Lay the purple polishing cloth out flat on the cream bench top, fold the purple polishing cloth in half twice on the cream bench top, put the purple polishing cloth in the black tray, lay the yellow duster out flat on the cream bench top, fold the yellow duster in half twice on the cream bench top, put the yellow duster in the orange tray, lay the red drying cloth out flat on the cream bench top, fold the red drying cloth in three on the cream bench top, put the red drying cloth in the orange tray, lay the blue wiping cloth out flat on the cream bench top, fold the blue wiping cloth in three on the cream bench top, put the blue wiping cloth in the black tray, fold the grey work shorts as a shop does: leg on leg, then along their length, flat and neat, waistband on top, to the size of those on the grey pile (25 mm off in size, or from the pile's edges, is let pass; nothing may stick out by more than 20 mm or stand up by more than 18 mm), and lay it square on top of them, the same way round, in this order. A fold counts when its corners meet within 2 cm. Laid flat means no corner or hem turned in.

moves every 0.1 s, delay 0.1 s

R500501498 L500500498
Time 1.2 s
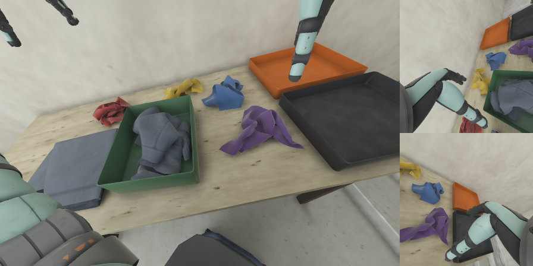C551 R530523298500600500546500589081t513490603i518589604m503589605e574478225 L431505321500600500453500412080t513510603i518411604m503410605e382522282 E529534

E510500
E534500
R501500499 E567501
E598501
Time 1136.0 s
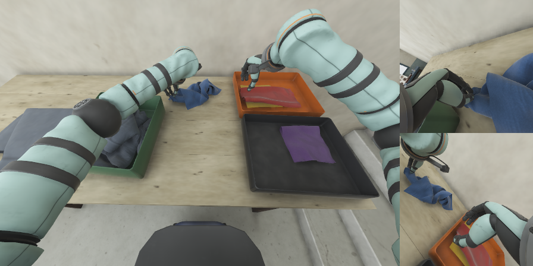C556 R539568349498600508482491598027t513519605i518560605m503559605e603554285 L469598370501600500584499446000t513465603i517453605m503452604e440558299 E500540

R491506502499499499500t500502500i500499500m500499500 L496499507502514501500
R491506502t500506498i500496499m500498499 L495498508502514501500
R490506502500499500500t500503500i500497500m500497500 L495498509502514501500
R490506502500498500500t500502500i500498500m500498500 L496498509502514502500
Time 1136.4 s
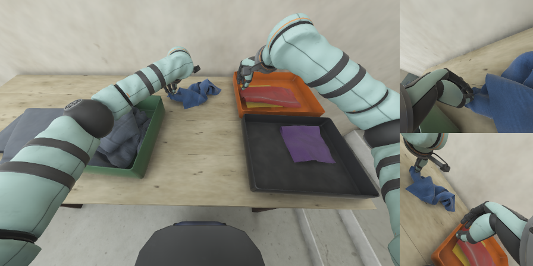C556 R536571350499600507481493598015t513526604i518554605m503554605e600555287 L467597373499600501572502431000t513465603i517453605m503452604e436558298 E500540

R490506503t500505499i499497499m500497499 L495498508502514502500
R490506503499499500500t500499500i499500500m500499500 L495498507502514501500
R489507502t500503499i500498500m500499500 L495497507502515500500
R489507501500499500500t500498501i500500501 L495497508502515500500
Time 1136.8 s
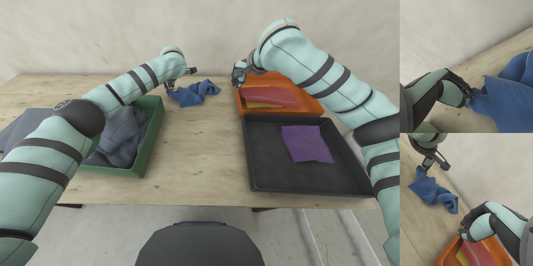C556 R531573351499600506479494597008t513530604i517550604m503550605e597556289 L466596377496600505555506417000t513465603i517453605m503452604e431558298 E500540

R489507501500499500500t500501500 L495496508503514500500
R489507502499499500500t500505499i500498499m500498499 L496496507503514500500
R489507502t500499500i501500500m500500501 L495497507502514501500
R489507502m500500501 L495498507502514501500
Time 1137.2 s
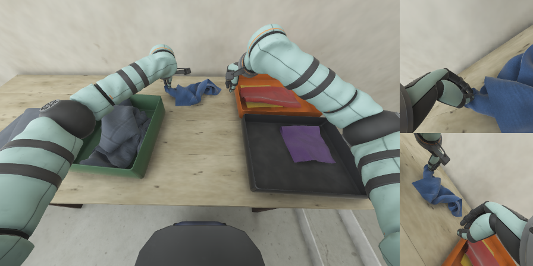C556 R527576353499600505477495597006t513531604i517550605m503550605e593558291 L464594381497600509535509407000t513465603i517453605m503452604e425557297 E500540

R489507502499499499500i500501501 L494497508502514500500
R489507502 L495496508502514500500
R491506502500499500500 L496497506503512500500
R493504501 L497498504502509500500
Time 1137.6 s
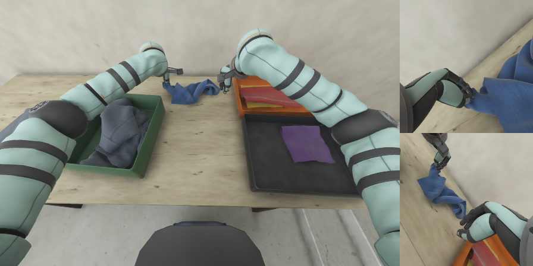C556 R522579354500600503476497597009t513529604i518550606m503550606e588559293 L462593385498599512514512402000t513465603i517453605m503453604e422557296 E500540

R496502500 L498498502501506500500
R498501500
L500500499
hold
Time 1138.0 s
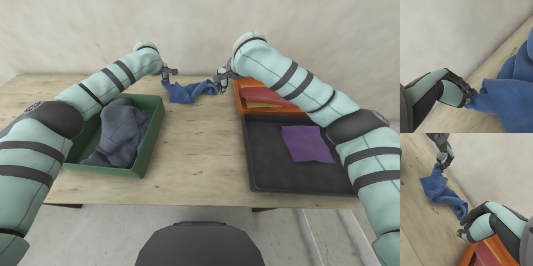C556 R520580355500600504476496597009t513529604i518550606m503550606e586560293 L461592387499599514505514401000t513465603i517453605m503453604e420557296 E500540

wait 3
R501501498 L501501498
hold
hold
R499500499
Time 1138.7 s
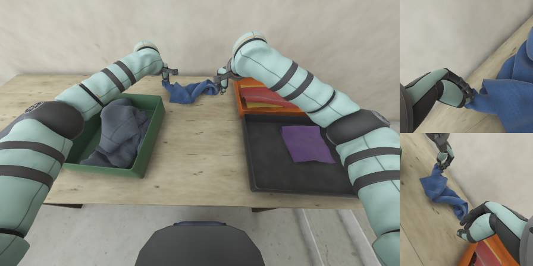C556 R520580355500600504476496597009t513529604i518550606m503550606e587560293 L461592387499599514505514401000t513465603i517453605m503453604e420557296 E500540

R496501501499500501500 L500500499500503500500
R493503502498499502500 L499499499500507500500e497496500
R489505503498499502500 L498499500500511500500
R486506504498500503500 L499499500500513500500
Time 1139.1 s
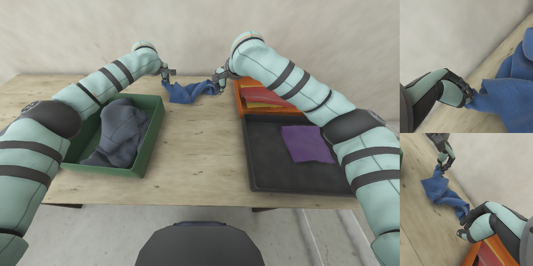C556 R517581355498600501475498597009t513529604i518550606m503550606e585560294 L461592387500599514497514401000t513465603i517453605m503453604e419556295 E500540

R485507505498500504500 L499500499500514500500
R485507505498500504500 L499500499500515499500
R485506504497500504500 L499500500500515499500
R484506504497499504500 L499500500500515500500
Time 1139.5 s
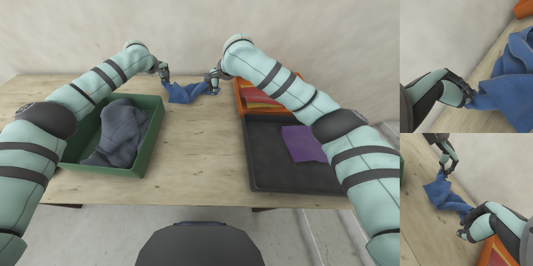C556 R511584358492600497475501597009t513529604i518550606m503550606e580561295 L461591387504599513476514404000t514465603i517453605m503453604e417556295 E500540

R485507505498499504500 L499500499500515500500
R485507506498500504500 L500500499500515500500
R484507506498500503500 L500500500501515500500
R484506506498499504500 L499499500501515500500
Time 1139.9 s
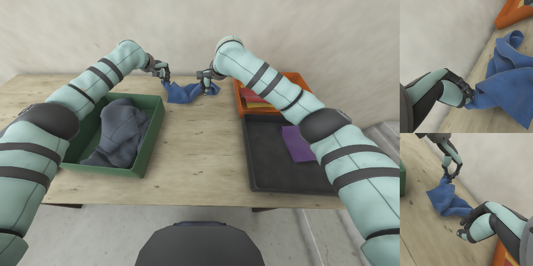C556 R502587361486599492474504596009t513529604i518550606m503550606e571563297 L460591388507599512452514414000t514465603i517453605m503453604e418557295 E500540

R485506505498499504500 L499500499500515500500
R485507505498500504500 L499499499500514500500
R485507505498500504500 L500499500500514500500
R485507505498500503500 L499500500500514500500
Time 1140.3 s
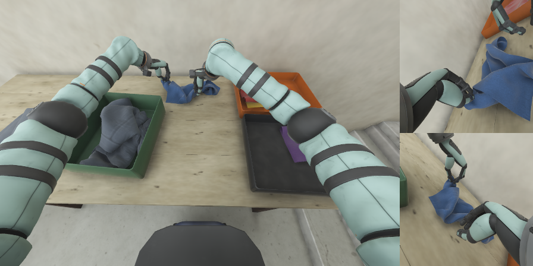C556 R496590363481598488473506596009t513529604i518550606m503550606e566563297 L460591388509599511436514425000t514465603i517453605m503453604e422557296 E500540

R488506504498500503500 L500500499500512501500
R492504502 L500500498500509501500
R496501500500500501500 L501500497
R499500499
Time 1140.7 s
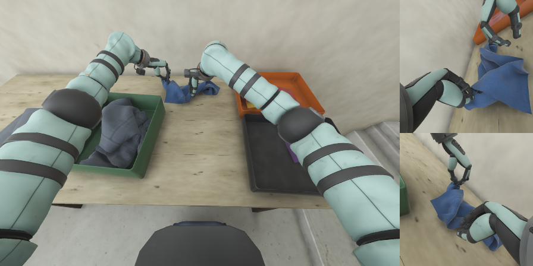C556 R491592365478596486472508596009t513529604i518550606m503550606e560563298 L460591388511599509424514436000t514465603i517453605m503453604e433551299 E500540

hold
hold
hold
hold
R495501499
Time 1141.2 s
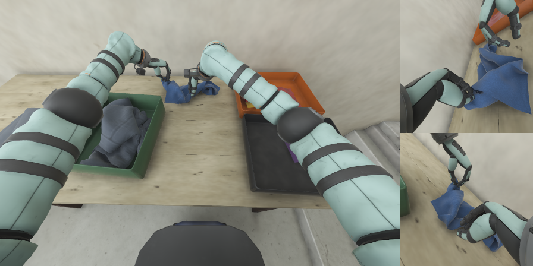C556 R491592365478596486472508596009t513529604i518550606m503550606e560563298 L460591388511599509424514436000t514465603i517453605m503453604e434551299 E500540

R488502500
R482503500
R477503500
R475503501
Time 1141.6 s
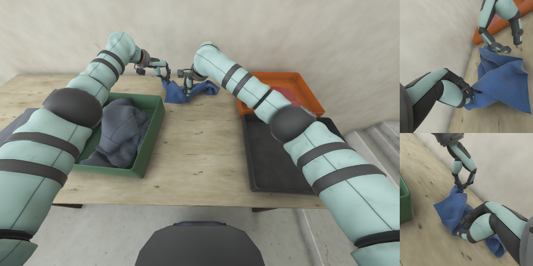C556 R485593366478596485472508596009t513529604i518550606m503550606e555562298 L460591388511599509424514436000t514465603i517453605m503453604e434551299 E500540

R475504501
R475504502501500501500
R475505502
R477506501
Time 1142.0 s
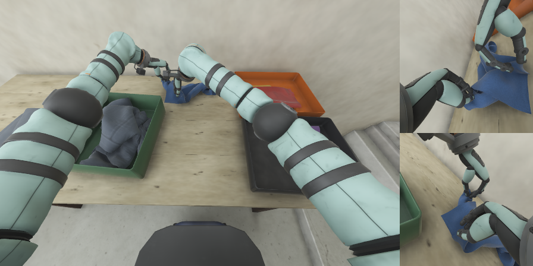C556 R473594367477596485472508596009t513529604i518550606m503550606e542559297 L460591388511599509424514436000t514465603i517453605m503453604e434551299 E500540

R480507500
R486511499
R493515498
R496516498
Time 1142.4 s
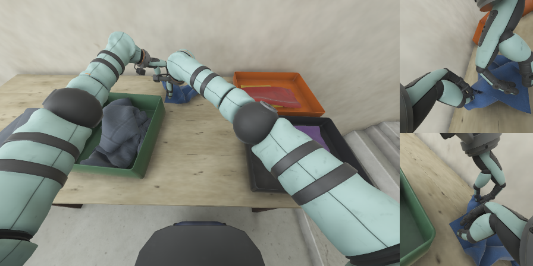C556 R465598367477596486472508596009t513529604i518550606m503550606e529555293 L460591388511599509424514436000t514465603i517453605m503453604e434551299 E500540

R498514499
R500509499
R501505498
hold
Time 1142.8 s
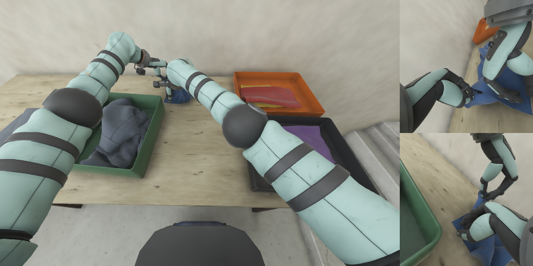C556 R464604368477596486472507596009t513529604i518550606m503550606e523554291 L460591388511599509424514436000t514465603i517453605m503453604e434551299 E500540

hold
hold
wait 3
R502501498
hold
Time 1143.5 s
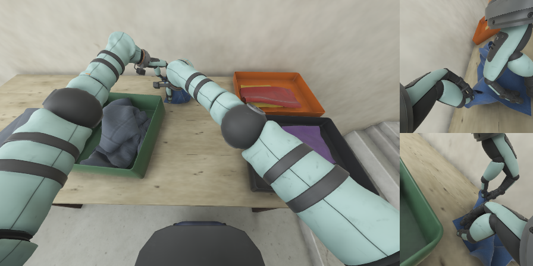C556 R464604368477596486472507596009t513529604i518550606m503550606e522554290 L460591388511599509424514436000t514465603i517453605m503453604e434551299 E500540

R501501497
R502502497
Rm500501500
Rm500501500
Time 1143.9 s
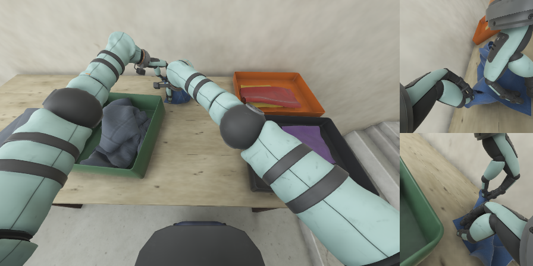C556 R464604368477596486472507596008t513529604i518550606m503549605e522554290 L460591388511599509424514436000t514465603i517453605m503453604e434551299 E500540

hold
hold
R503501497m500502500
R505501495
R509501492m500502501
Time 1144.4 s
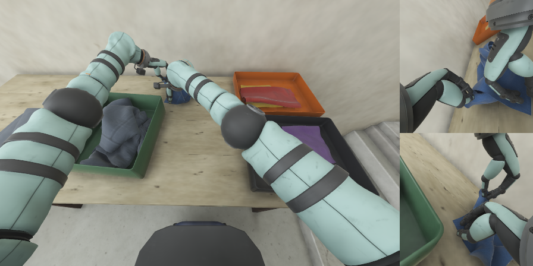C556 R465604368477596486472507596009t513529604i518550606m503549605e523555291 L460591388511599509424514436000t514465603i517453605m503453604e434551299 E500540

R513501490
R513501489
R513502488
R513502488m500500501
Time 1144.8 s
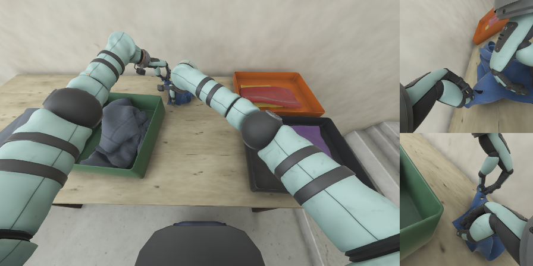C556 R469604365477596487472507596009t513529604i518550606m504551605e537563295 L460591388511599509424514436000t514465603i517453605m503453604e434551299 E500540

R514502489
R513502490
R513502490
R512502490
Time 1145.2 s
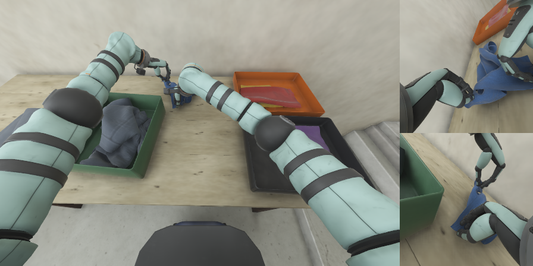C556 R474604361477596487472506596009t513529604i518550606m504550605e547568295 L460591388511599509424514436000t514465603i517453605m503453604e434551299 E500540

R509502492
R506502495
R503502497
hold
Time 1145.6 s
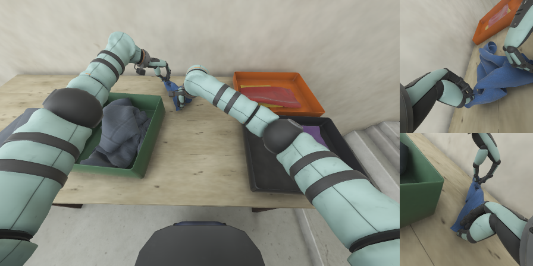C556 R478604358477596487472507596009t513529604i518550606m504550605e553571295 L460591388511599509424514436000t514465603i517453605m503453604e434551299 E500540

hold
hold
R503502497
R506502494500500499500m499502501
R509501492
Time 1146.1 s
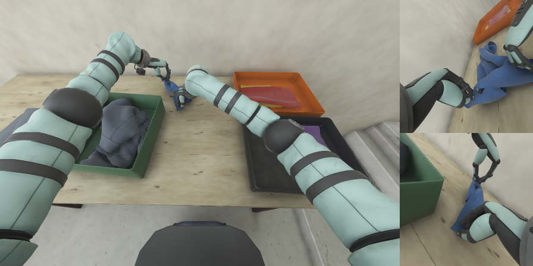C556 R479604357477596486472507596009t513529604i518550606m504550605e554571295 L460591388511599509424514436000t514465603i517453605m503453604e434551299 E500540

R511502491500499499500
R512502490500498499500
R512501490
R512501490499499499500
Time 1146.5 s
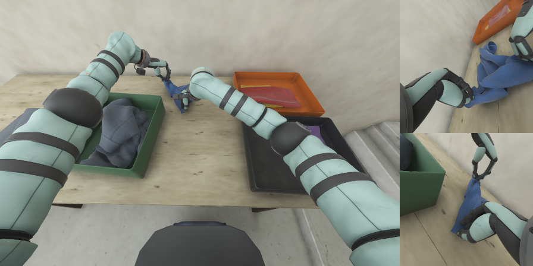C556 R483604354479597487471506596009t513529604i518550606m503550605e559573295 L460591388511599509424514436000t514465603i517453605m503453604e434551299 E500540

R513502489499499498500
R512502489500499498500
R512501490500498499500
R513501490499498499500m501500500
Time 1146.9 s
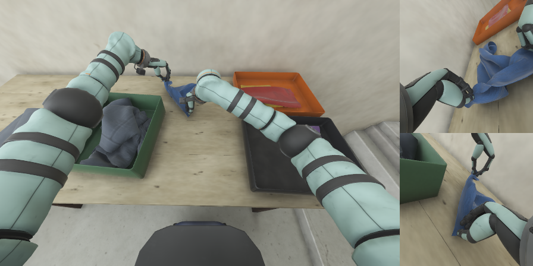C556 R488604350481597487470507595009t513529604i518550606m503551606e566575294 L460591388511599509424514436000t514465603i517453605m503453604e434551299 E500540

R512502490500499499500
R510502492500499499500m501499500
R507501494m500498500
R504501496499500499500
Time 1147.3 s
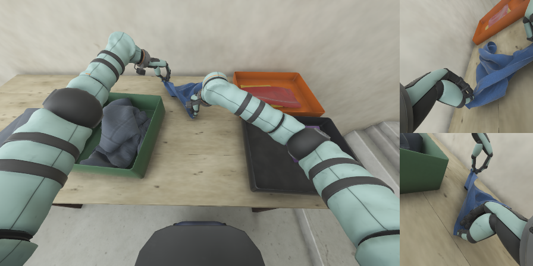C556 R494604346482598487468507594010t513529604i518550606m504552606e572576292 L460591388511599509424514436000t514465603i517453605m503453604e434551299 E500540

hold
Rm499498499
hold
hold
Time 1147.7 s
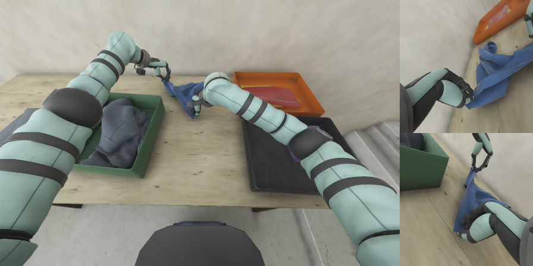C556 R494604346483598486468508594009t513529604i518550606m504550606e572576292 L460591388511599509424514436000t514465603i517453605m503453604e434551299 E500540

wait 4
Rm501501500
hold
R500501498 L501499497
R501501497 L503498494
R503501495 L506498490501499500500
R505501493m499500500 L509499485501498500500
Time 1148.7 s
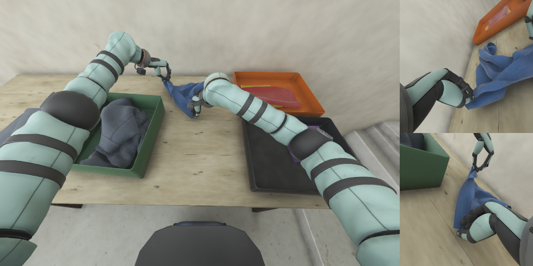C556 R495604345483598486468508594009t513529604i518550606m504550605e572576292 L461590387510599509425514436000t514465603i517453605m503453604e431552298 E500540

R507501492501499500500 L512499482500497499500
R510501489 L512499480500496499500
R512501486 L511498479500496499500e477504492
R513501485m500500501 L510499479500495500500
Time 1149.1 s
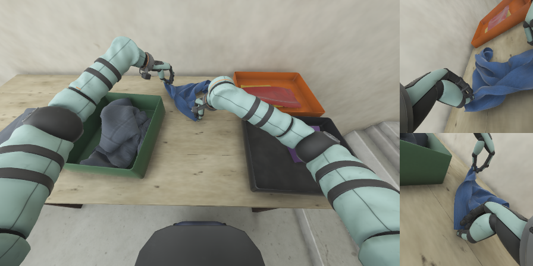C556 R499604340483598487467507594009t513529604i518550606m503550605e578578290 L466590379510599511429515431000t514465603i517453605m503453604e415560293 E500540

R513501485499499500500 L510500479500495500500
R514502486 L510500480499495499500
R514503487499499500500 L509500480499495499500
R513503486 L509500480500496500500
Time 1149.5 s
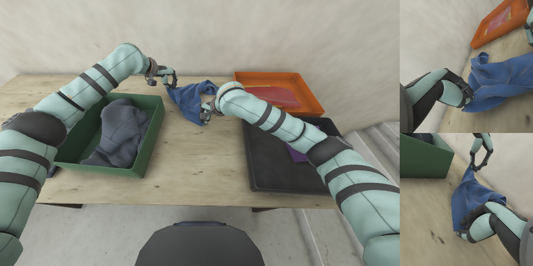C556 R504605335483598487466507594008t513529604i518550606m503549605e584579288 L470589372509599511434515426000t514465603i517453605m503453604e409560291 E500540

R513503485500499500500 L510500480500496500500
R513502484m500502501 L510499480499495500500
R512502484499499500500 L508499480499495500500
R510502486499499500500m501502501 L506500479500495500500
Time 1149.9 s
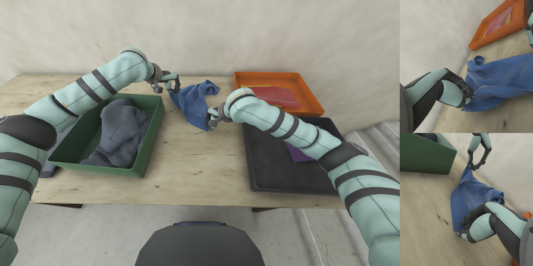C556 R510605328483598487465507593009t513529604i518550606m503549605e593579283 L475589362508599512441514421000t514465603i517453605m503453604e404560288 E500540

R508502487 L504500479500495500500
R507502488499499500500 L502500479500495500500
R506502489 L501501478500496500500
R505502488 L501502478499496499500
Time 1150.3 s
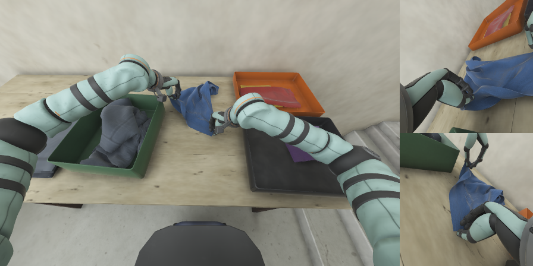C556 R513605324483598486464507593009t513529604i518550606m504550605e596579281 L476589354507599513446515417000t514465603i517453605m503453604e401560286 E500540

R506502488m499502501 L501502477499495500500
R506502488500499500500 L501501477500495500500
R505502488 L501502478500495500500
R505502488 L502502478499496500500
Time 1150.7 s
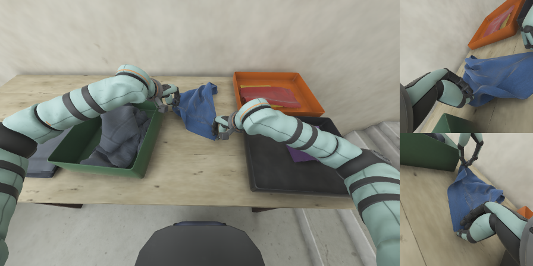C555 R516604319483598486463507593009t513529604i518550606m504551605e600579279 L476589344507599514453516413000t514465603i517453605m503453604e397560283 E500540

R506502488 L502501478499496500500
R506502488m500500501 L500501478500495500500
R506502488499499500500 L500501478500495500500
R505502488 L501501479499495500500
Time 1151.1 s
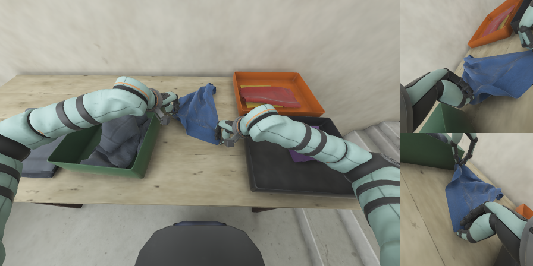C556 R518604314483598486463507593009t513529604i518550606m503550605e603579276 L476590335506599514459515410000t514465603i517453605m503453604e394560282 E500540

R505502489 L501501479499495501500
R505502489 L501501478500496501500
R505502489500499500500 L501501478500496500500
R505502488 L501502478499495500500
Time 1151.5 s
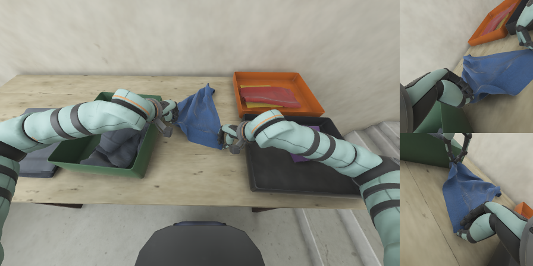C556 R521604309483598486462507592009t513529604i518550606m504550605e606578274 L477590325505599514466515407000t513465603i517453605m503453604e393559281 E500540

R505502489 L501502480499495500500
R504502492m499501500 L501501484500496500500
R502502494 L501501488
R501502496
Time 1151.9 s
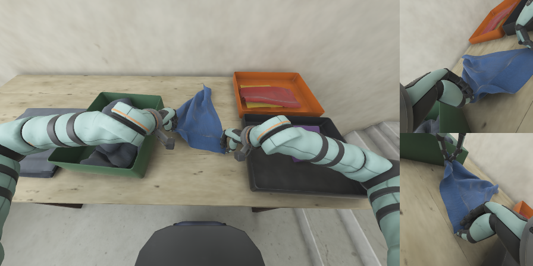C555 R523604305484598486461507592009t513529604i518550606m503550605e609578271 L477590318504599515472515405000t513465603i517453605m503453604e394559281 E500540

hold
Rm500501501
hold
Rm501501501
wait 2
R498502499501500497500
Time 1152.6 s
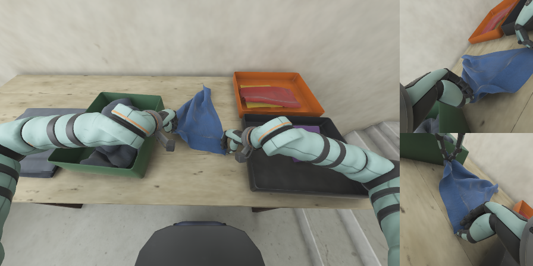C555 R523605305484598486461507592009t513529604i518550606m504550605e610578271 L477590317504599514472515405000t513465603i517453605m503453604e394559282 E500540

R498502499502499493500m500502501
R498502499503499492500
R498502499503500492500
hold
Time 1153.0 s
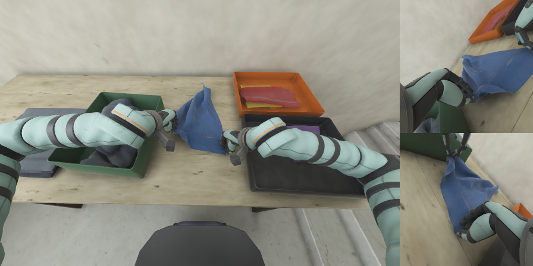C555 R523605305493599489461507592009t513529604i518550606m504549605e607576274 L477590317504599514472515405000t513465603i517453605m503453604e394559282 E500540

R499501500500500498500
hold
hold
R500502499
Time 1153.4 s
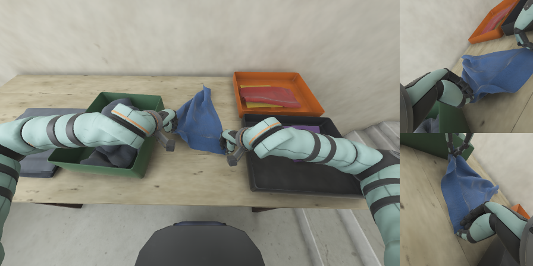C555 R522605305497599490462508592009t513529604i518550606m504550605e605575277 L477590317504599514472515405000t513465603i517453605m503453604e394559282 E500540

Rm499503501
Ri500500499
hold
hold
Ri500501501m500502502
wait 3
Rm500503501
B496500500
B486500500
B471500500
